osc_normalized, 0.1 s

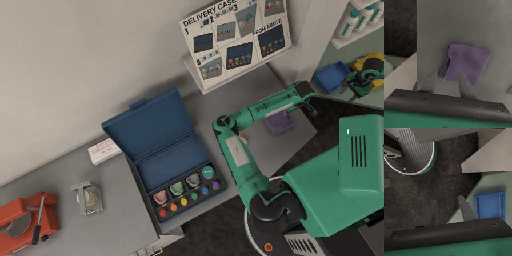R 376 -406 110, 0 14 -99, 100 0 0, 46. L 447 -151 73, 4 7 -100, 0 100 7, 44. Base. Camera 55 383 1365, 39 -5 -92, -43 -89 -14

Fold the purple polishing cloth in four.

[0.000, 0.000, 0.000, 0.000, 0.000, 0.000, 0.16, -0.001, 0.058, 0.001, -0.013, 0.004, 0.000, 0.16, 0.000, 0.000, 0.000]
